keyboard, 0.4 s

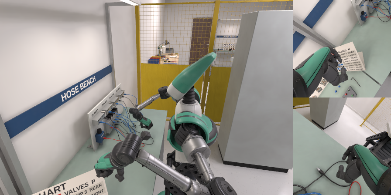R -6 806 1188, -3 98 18, 100 3 -3, 9, tips 17 29 106, 18 64 107, 6 43 74, -10 40 66, -21 39 60. L -124 506 438, 0 100 0, 81 0 -59, 10, tips 18 -29 106, 18 -65 107, 6 -43 74, -10 -40 65, -21 -39 59. Base. Camera 886, 0 40 92, 100 1 0

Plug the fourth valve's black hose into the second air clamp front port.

R> d1 f5 i1 q4 l1
